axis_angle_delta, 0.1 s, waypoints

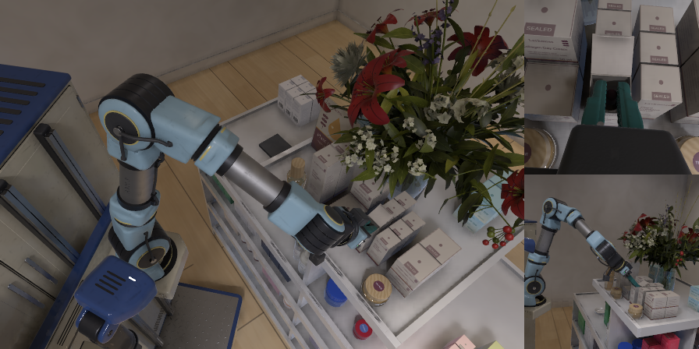R 265 -664 92, 51 -51 -69, -71 -70 -1, 10. Camera -168 -500 809, 59 12 -80, 20 -98 0

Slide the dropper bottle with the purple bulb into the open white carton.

position: 0.0 0.0 0.1; rotation: 0.45 0.58 0.68 0.8; gripper: 0.8
